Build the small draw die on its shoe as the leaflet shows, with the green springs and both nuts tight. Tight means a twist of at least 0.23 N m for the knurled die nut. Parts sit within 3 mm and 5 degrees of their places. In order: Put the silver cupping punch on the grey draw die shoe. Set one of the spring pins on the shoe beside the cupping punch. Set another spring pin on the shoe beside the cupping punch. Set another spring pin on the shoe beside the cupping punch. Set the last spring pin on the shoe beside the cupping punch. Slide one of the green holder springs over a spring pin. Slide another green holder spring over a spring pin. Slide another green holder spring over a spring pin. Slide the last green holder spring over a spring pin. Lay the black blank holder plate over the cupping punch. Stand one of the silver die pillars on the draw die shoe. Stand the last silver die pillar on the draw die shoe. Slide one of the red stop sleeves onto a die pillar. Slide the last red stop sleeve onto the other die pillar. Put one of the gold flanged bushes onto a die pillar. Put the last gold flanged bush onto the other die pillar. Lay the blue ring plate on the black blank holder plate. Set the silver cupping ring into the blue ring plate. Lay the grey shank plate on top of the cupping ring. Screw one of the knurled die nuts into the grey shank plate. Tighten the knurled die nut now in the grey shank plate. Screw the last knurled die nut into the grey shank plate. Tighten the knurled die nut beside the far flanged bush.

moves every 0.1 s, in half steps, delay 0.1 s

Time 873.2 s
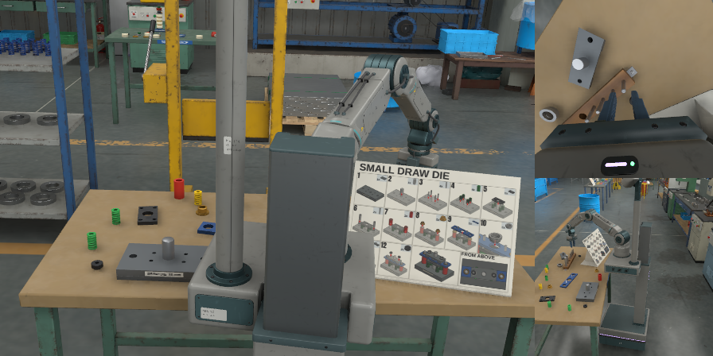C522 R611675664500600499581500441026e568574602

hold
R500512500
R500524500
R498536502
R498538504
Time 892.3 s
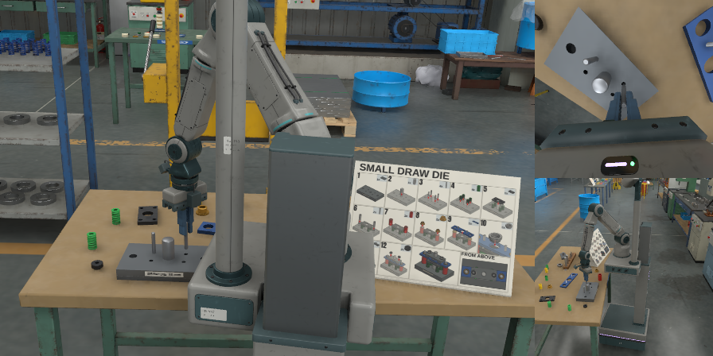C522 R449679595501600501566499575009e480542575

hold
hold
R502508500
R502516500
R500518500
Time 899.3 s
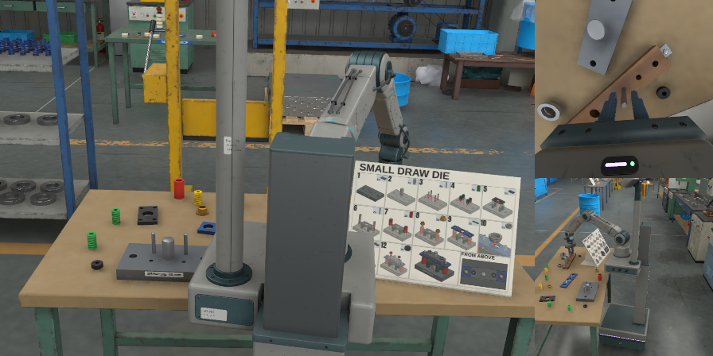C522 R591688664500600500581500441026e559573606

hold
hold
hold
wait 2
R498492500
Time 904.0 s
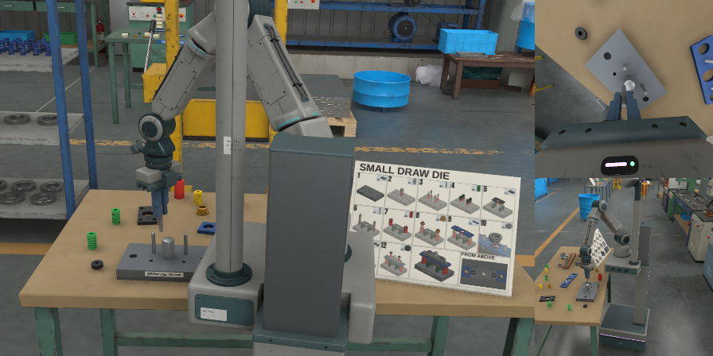C522 R431666587501600500557499582009e479540571

R479560490500490502500
R491548495500494502500
R500532498500496500500
R500518498
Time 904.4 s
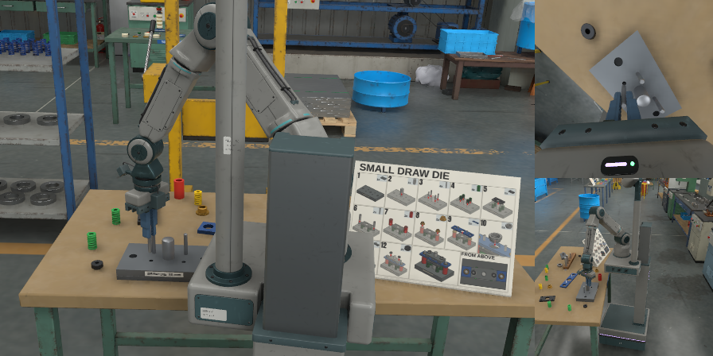C522 R427678585500600500552500585009e472547573

R500508498
hold
hold
hold
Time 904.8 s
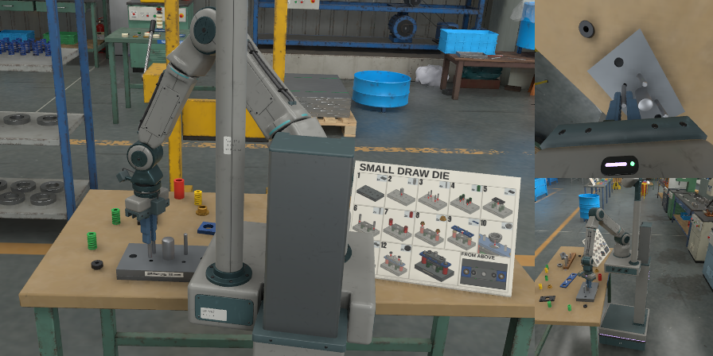C522 R427680585501600500552499586009e471547573

R500504502
R502510502
R502514502
R500512502
R500512500
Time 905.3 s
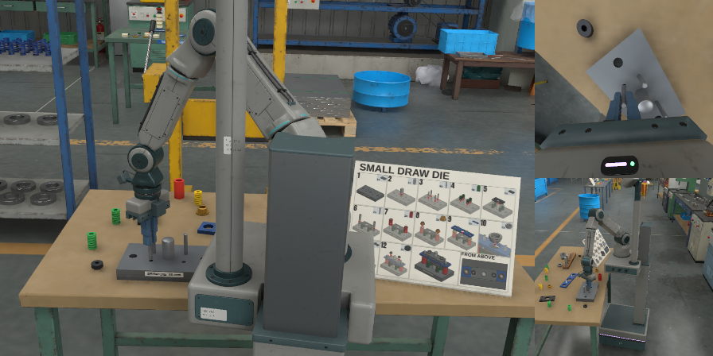C522 R427682585501600500552500586009e470549574

R502514500
R502518500
R502518502
R500514500
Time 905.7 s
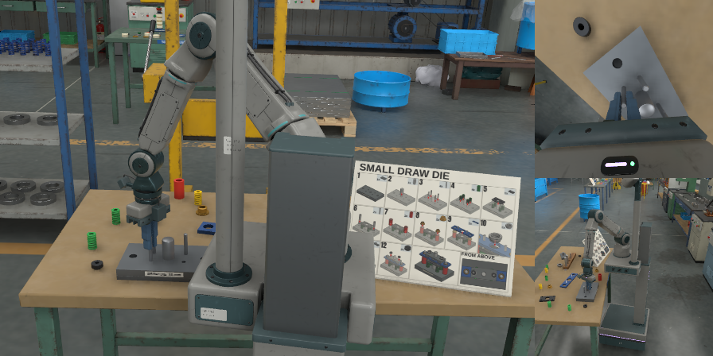C522 R428685585501600500552499586009e468551575

R500510500
R500506500
hold
hold
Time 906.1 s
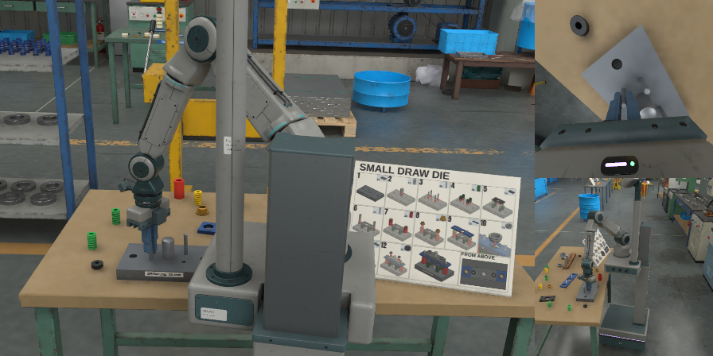C522 R427687585501600500552499586009e467552575

R500504500500500500514
R500504500500500502513
hold
hold
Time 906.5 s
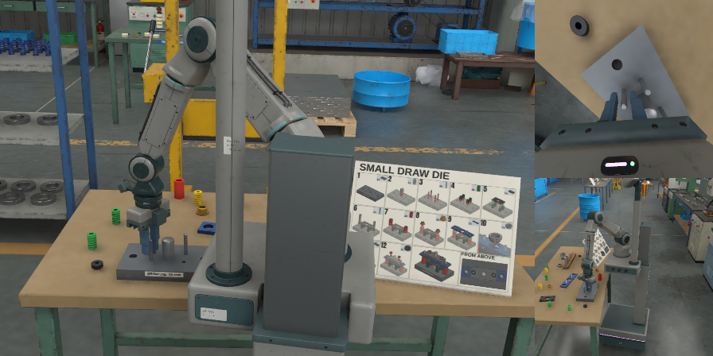C522 R427687585500600500552500586022e467552575

hold
hold
R502476500
R502452502
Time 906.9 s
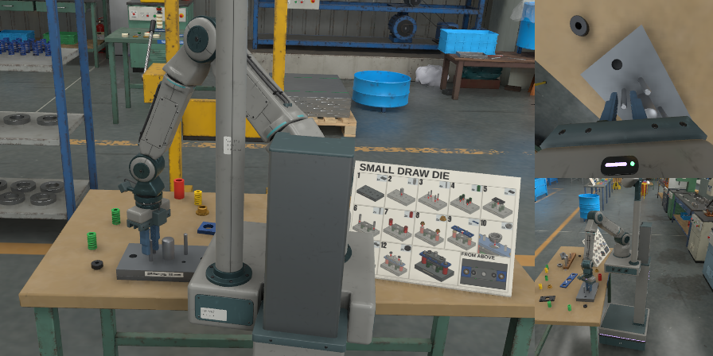C522 R427686585500600500552500586022e468551575

R504434504500502500500
R511430505500506498500
R525438514500510498500
R546452524500516500500
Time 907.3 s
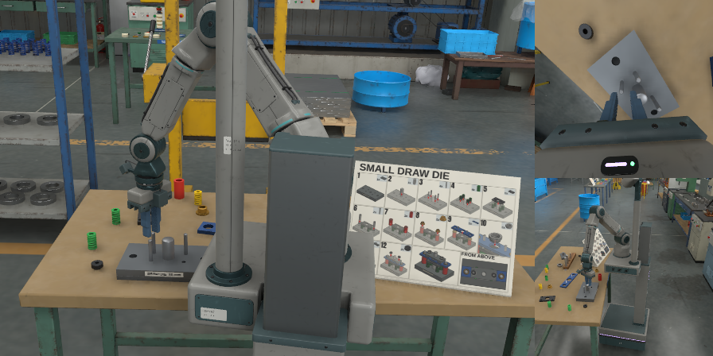C522 R430672587501600500555499584022e477542572

R574468539500522500500
R595480551500526500504
R610490558500530500500
R616496561500532500500
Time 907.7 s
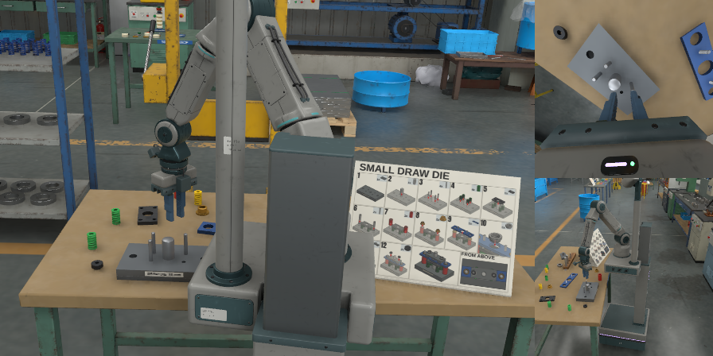C522 R448667597500600501569499572026e489536573

R618496561500532500500
R620498563500532500500
R622498563500532500500
R622500563500532498500
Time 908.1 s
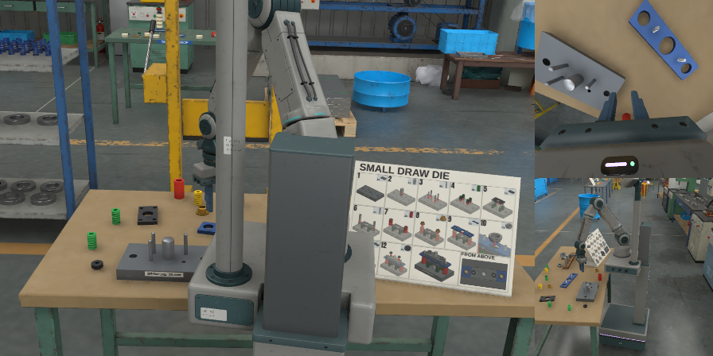C522 R473666610500600500584500554026e503533577

R620504561500532498500
R618506557500532500500
R618502557500532500500
R618498559500532500500
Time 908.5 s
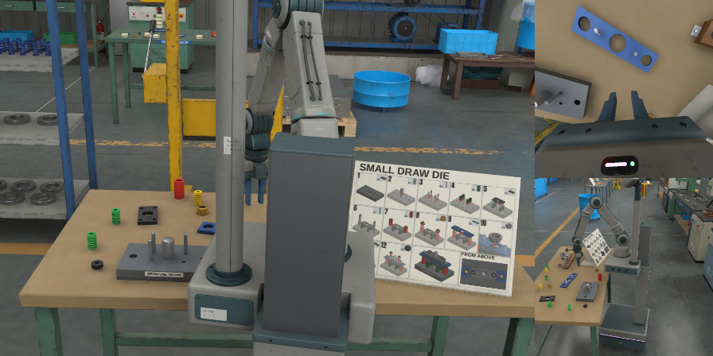C522 R498667623500600500595500532026e516534582

R618498559500532500500
R622500559500532498500
R622500559500532498500
R618498559500532500500
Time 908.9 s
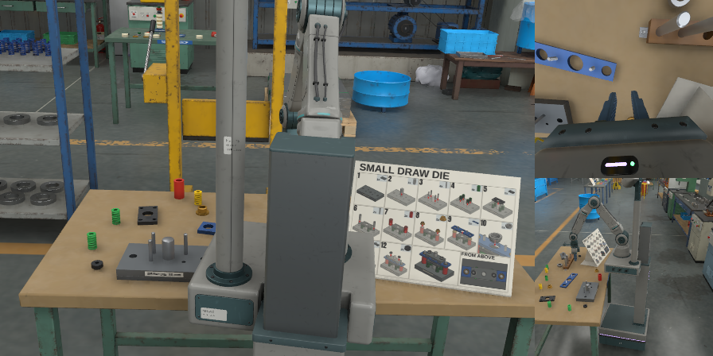C522 R523667636500600499600500509026e529537587

R620498557500532500500
R622498557502532500500
R622498557502532500500
R624498557500532498500
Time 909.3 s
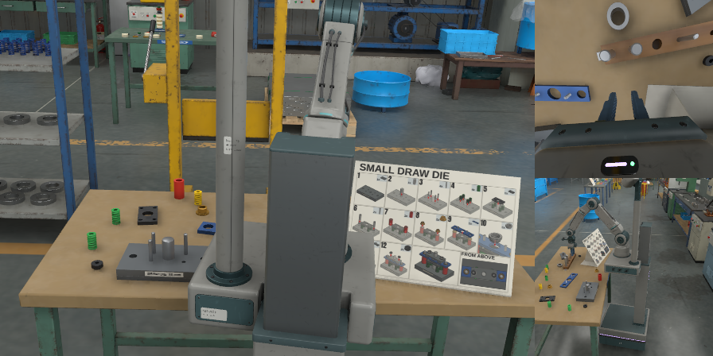C522 R549666648500600500599500485026e541543591

R616502555500532498500
R605508552500530500500
R591514546502526500500e548548524
R578518539502520500500
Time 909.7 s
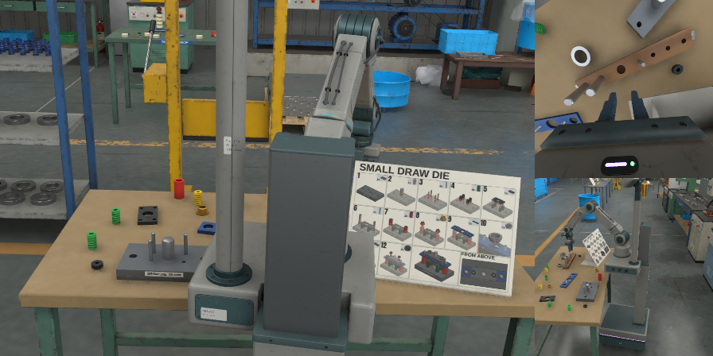C522 R571668660500600499593500464026e551553597

R559524531500516500500
R540528524500512500500
R521526514502508498500
R509518505
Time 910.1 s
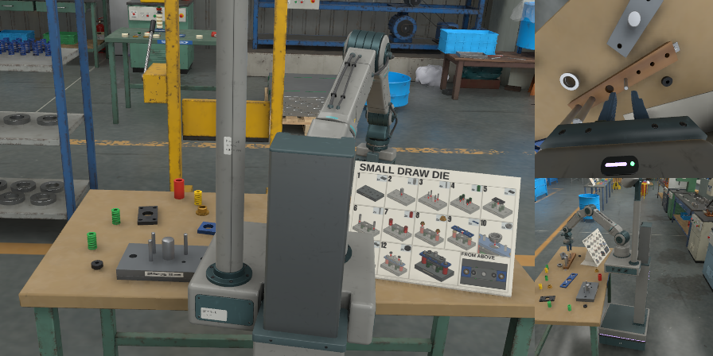C522 R581673665500600499590500456026e556561601

R500508500
R500504500
hold
hold
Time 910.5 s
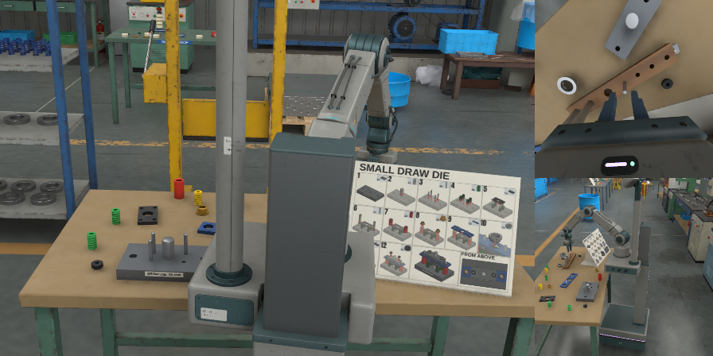C522 R581675665501600500590499456026e556562602

R500512498
R500524496
R501536494
R502538496
R502536498
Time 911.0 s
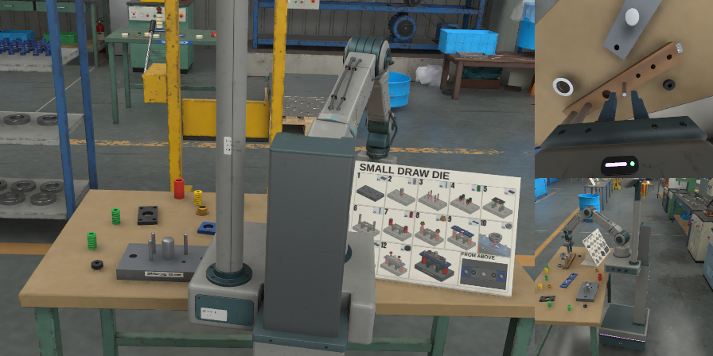C522 R581680664501600500590499456026e557565603

R502530500
R500524502
R498520500
R498514500
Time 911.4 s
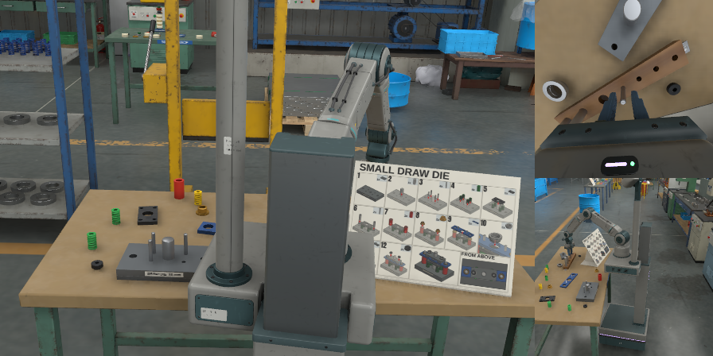C522 R581686664501600500590499456026e558569605

R498508500
hold
hold
R500500500500500500474
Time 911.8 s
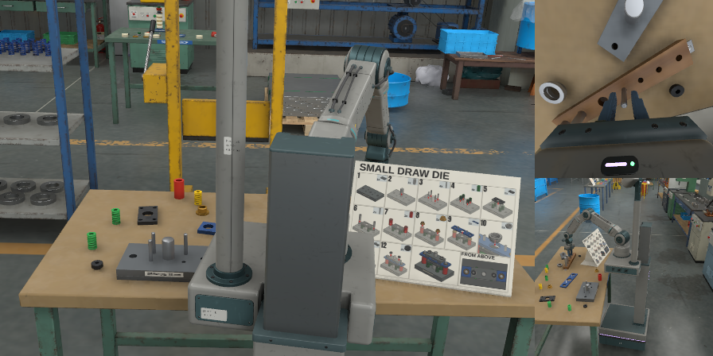C522 R581688664501600500590499456026e558570605

hold
hold
hold
hold
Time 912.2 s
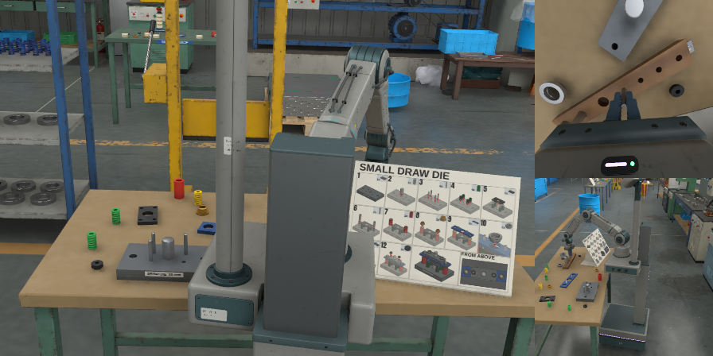C522 R581688664501600500590499456008e558570605

hold
R500494498
R500484496
R500470498
R500460498
R500464498
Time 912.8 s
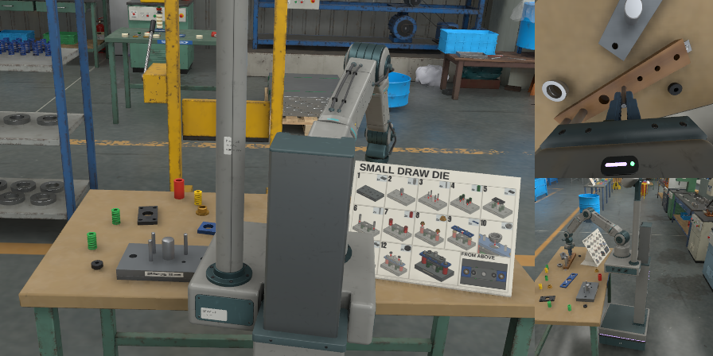C522 R581685664501600500590499456008e557567604

R500476500
R500488502
hold
hold
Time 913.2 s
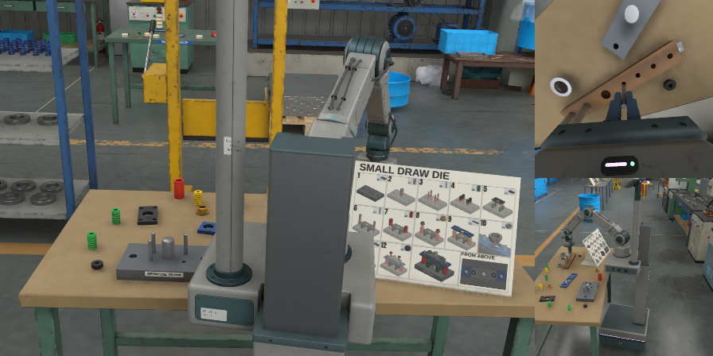C522 R581679664501600500590499456008e556564603

hold
R483492490500496500500
R460484478500492500500
R431480466500486500500
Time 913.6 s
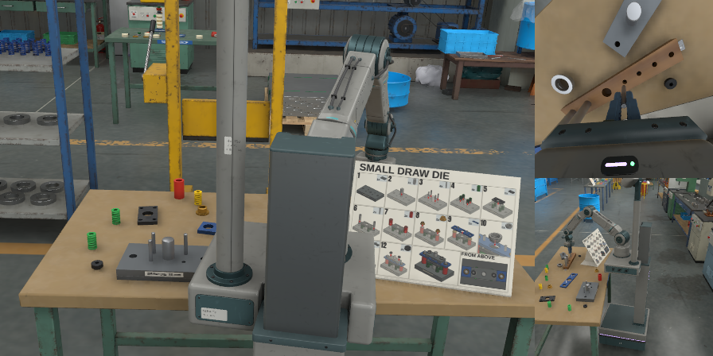C522 R578678663501600500590499457008e556563602

R408484458498482500500
R389490452498478500500
R380496445500474500500
R380500439500472500500
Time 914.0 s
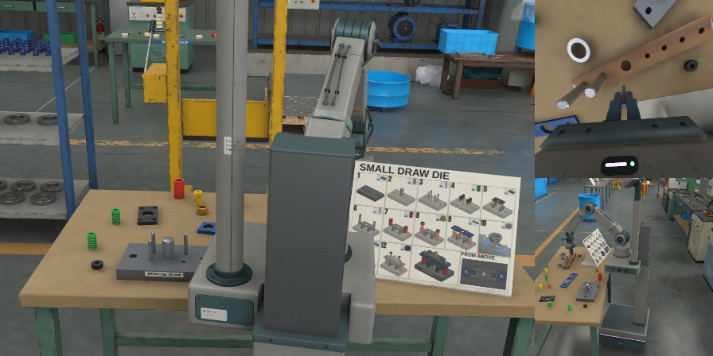C522 R555675652501600500596499473008e544550597

R382504437498472502500
R386504436498472502500
R385502434500470500500
R387498430500468500500
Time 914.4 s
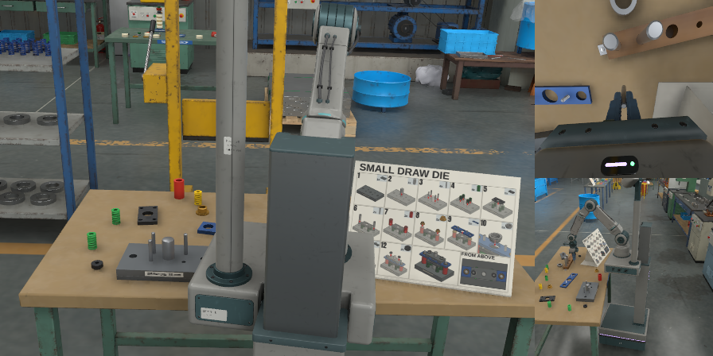C522 R531676638501600500600499494008e532543593

R389496426500466500500
R392498424500466500500
R392500422498464500500
R392502424498462500500
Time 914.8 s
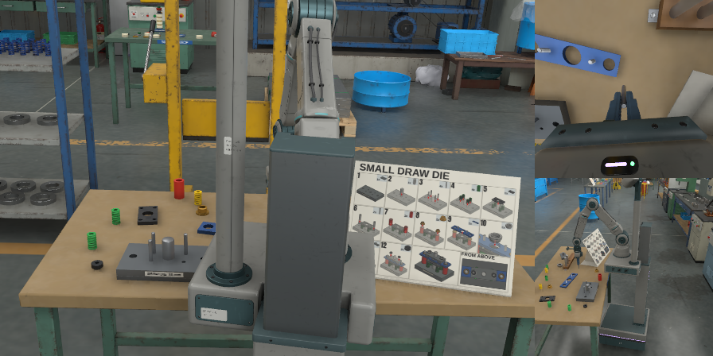C522 R508676621501600500598499519009e518538587

R393502430500460500500
R391500434500458502500
R388498436500458502500
R387494434500458500500
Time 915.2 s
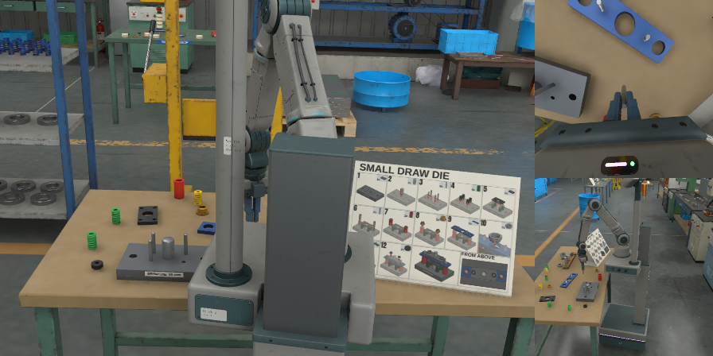C522 R485676607500600501588499548009e503536582

R389490432500456500500
R391486434498456500500
R398488437498458500500
R413498446500464500500
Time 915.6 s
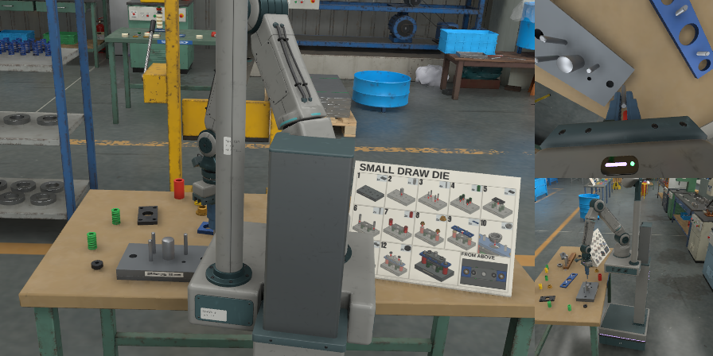C522 R465674595501600500571499570009e493535575

R427508455500468502500
R445518467500474502500
R460522480500482500500
R477522488500490500500
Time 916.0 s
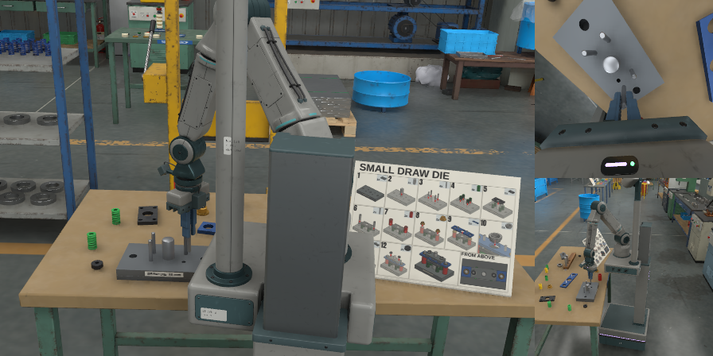C522 R450677585500600501553499585009e481539571

R487516495
R496510500
hold
hold
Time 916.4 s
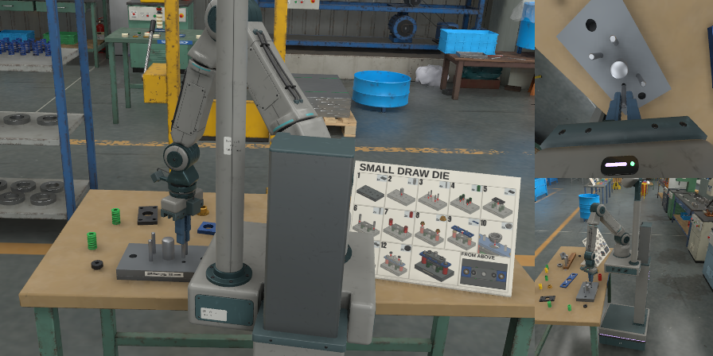C522 R448679585500600501552499586009e479541572

hold
R500506498
R500514498
R500514500
R502512502
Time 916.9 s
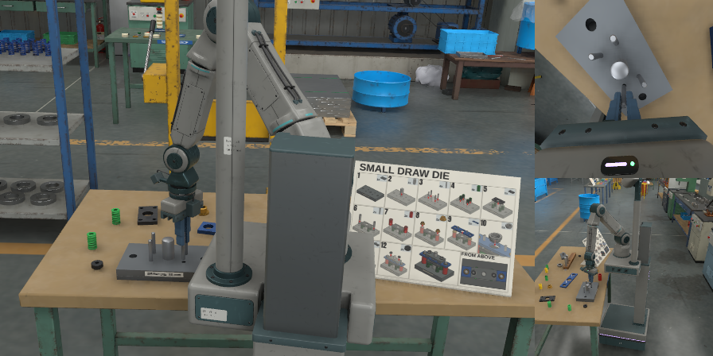C522 R448681585500600501552499586009e477542572

R502512502
R500512500
R498516500
R498518500
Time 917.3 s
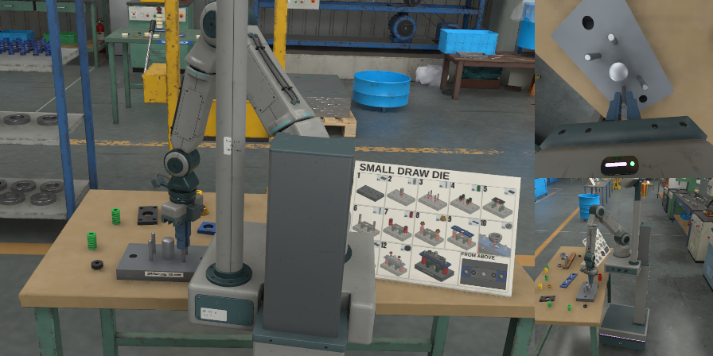C522 R448684585500600501552499586009e475544573

R500516500
R500510500
R500506500
hold
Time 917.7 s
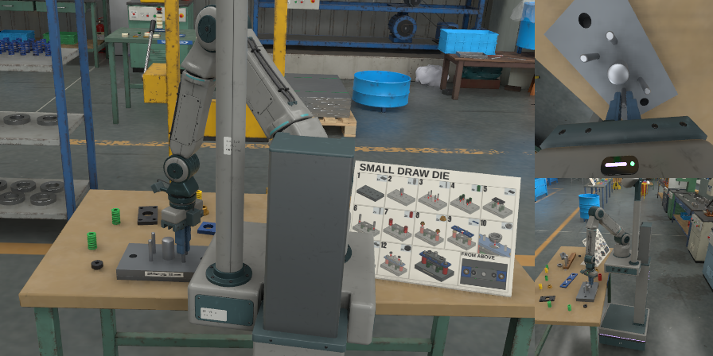C522 R448687585500600501552499586009e473546574

hold
R500502500500500500514
R500502500500500500513
hold
hold
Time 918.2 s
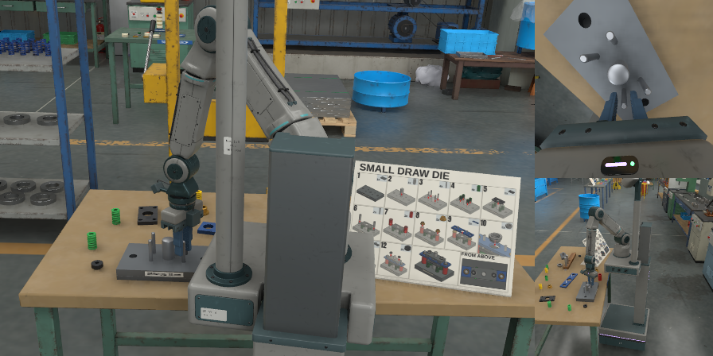C522 R448687585500600501552499586022e473546574

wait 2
R500478500
R502456498
R502438498
R498434500
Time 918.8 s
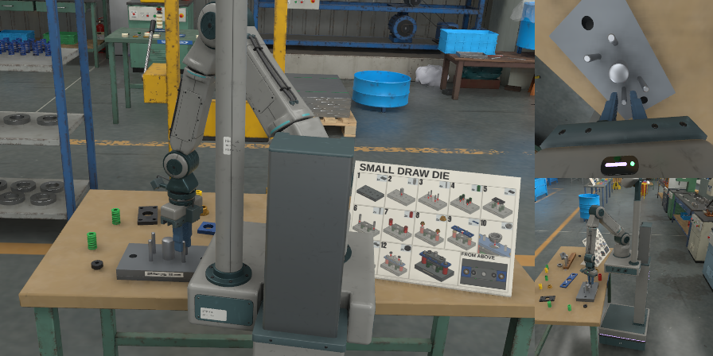C522 R448681585500600501552499586022e479540571

R483446510500502500500
R465464517
R442486526498504500500
R423500533498506500521
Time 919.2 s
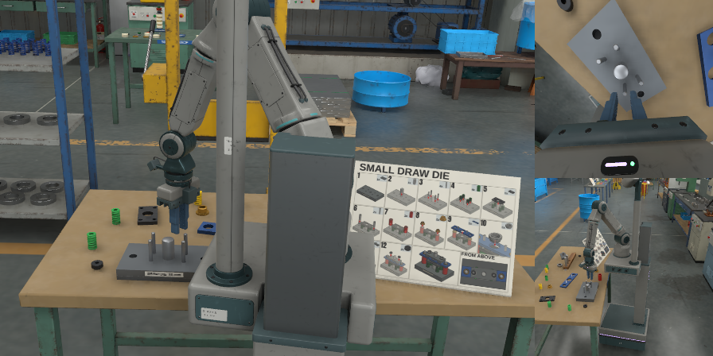C522 R443671587500600501553499585022e482538570

R405512539500506500500
R396516546500504500500
R396518546500504500500
R400518546500504500500
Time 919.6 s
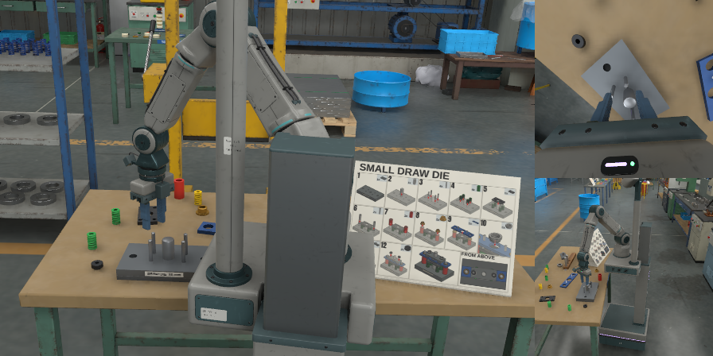C522 R423673596500600500556500583043e472548576

R402516543
R403514541502504502500
R403510541
R403508541
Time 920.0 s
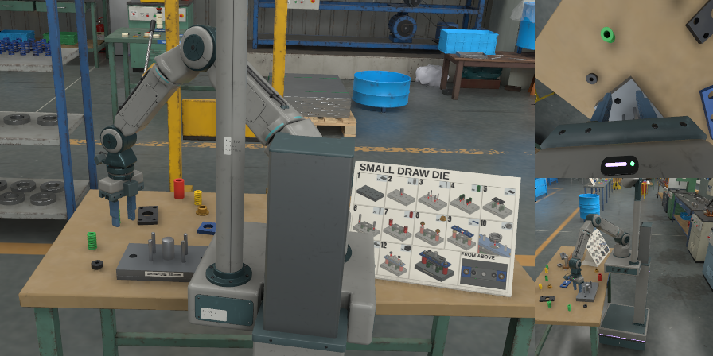C522 R402677605501600500558499581043e461563579

R411510536500500500500
R427516531500502500500
R448524523
R465530515
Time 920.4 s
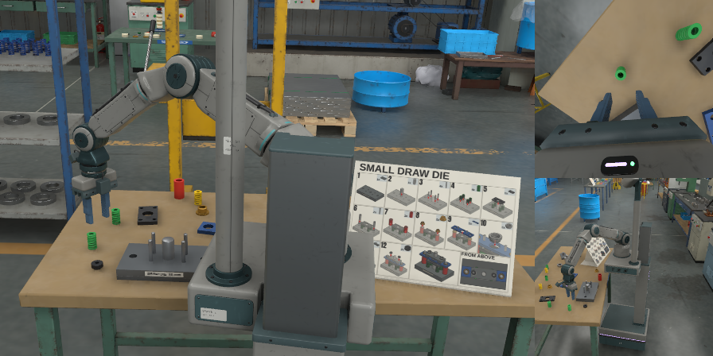C522 R385679612501600500559499581043e452579581

R483528508
R494520503
hold
R502502500
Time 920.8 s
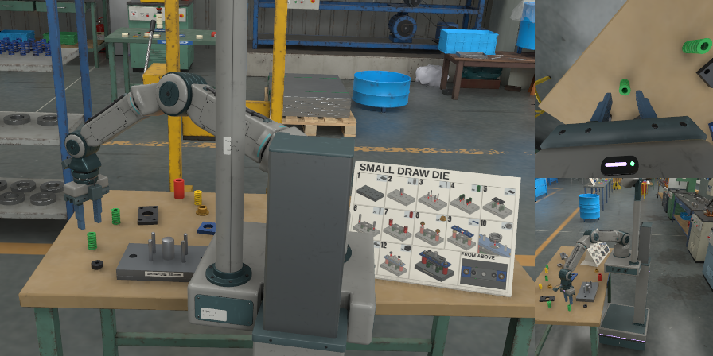C522 R382685613501600500559499581043e450584581

hold
hold
R502510502
R502522502
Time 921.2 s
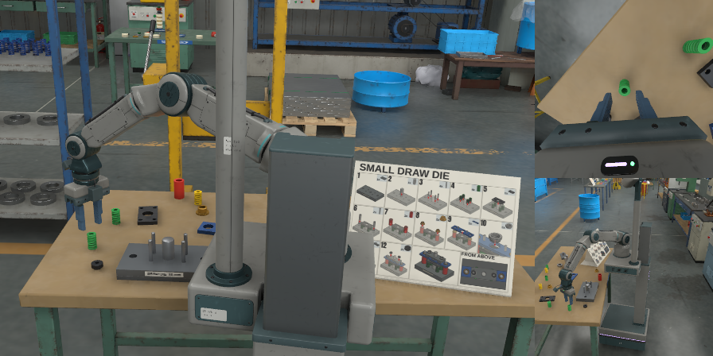C522 R382685614501600500559499581043e450584581

R502534502
R500536502
R500534500
R500528500
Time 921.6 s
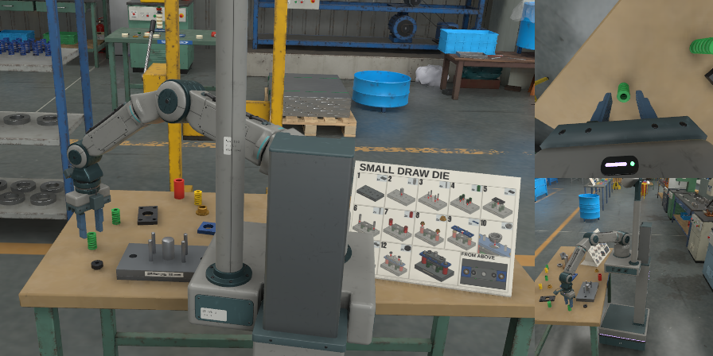C522 R382692614501600500559499581043e449589582

R502522500
R502516502
R500512502
R500508500
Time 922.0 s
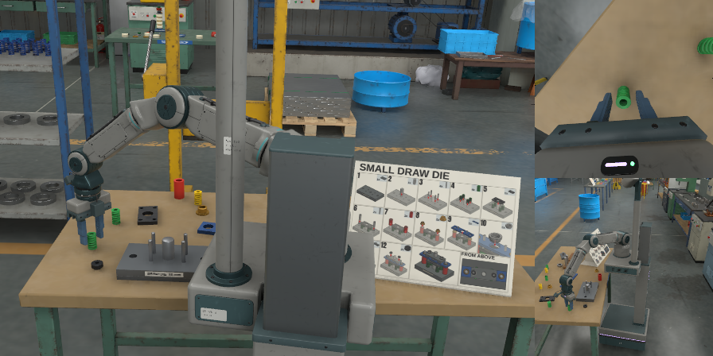C522 R382696614500600500559499581043e449592582

hold
hold
R500500500500500500460
R500500500500500500460
R502500500500500500460
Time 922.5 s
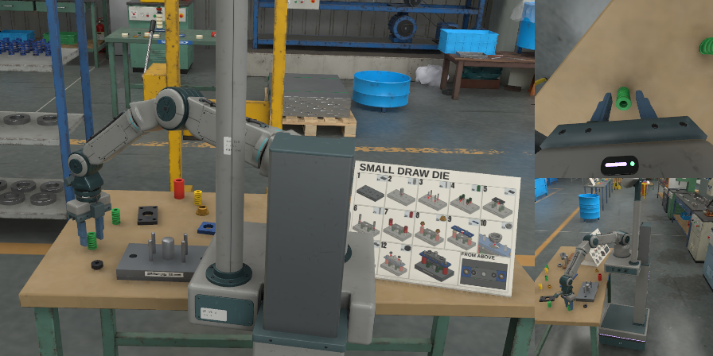C522 R382697614500600500559499581043e448593582

R502500500500500500490
R500500500500500500490
R500500500500500500490
hold
hold
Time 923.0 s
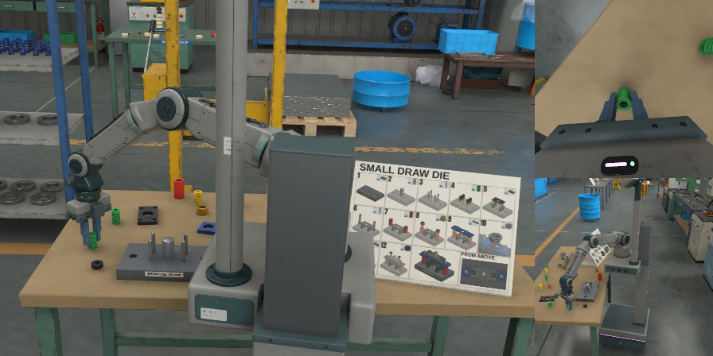C522 R382697614500600500559499581024e448593582

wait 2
R502492500
R504482502
R504468502
R502458500
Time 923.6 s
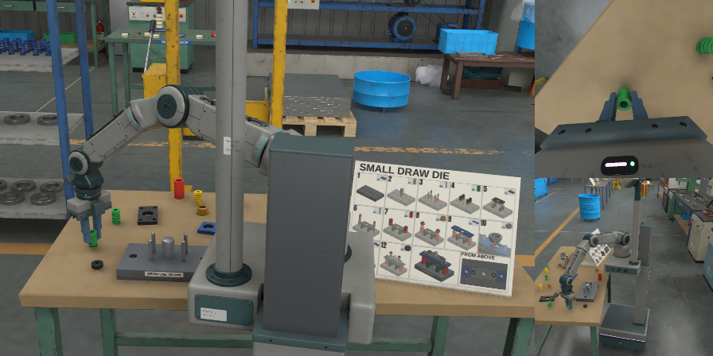C522 R383694614500600500559499581024e449590582

R500462498
R498474498
R498486500
hold
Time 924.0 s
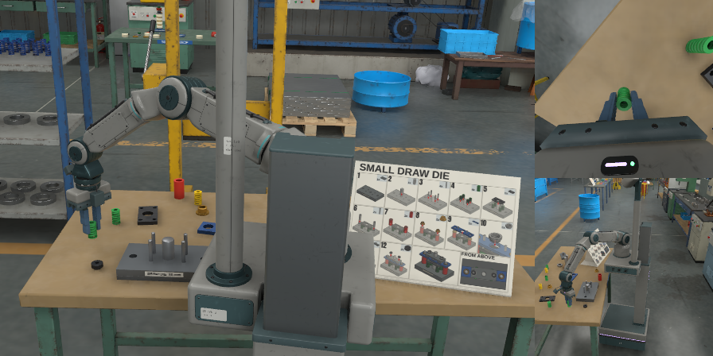C522 R382688614501600500559499581024e450586581

hold
hold
R517486492500498500500
R537472486500494500500
R562460476500492500500
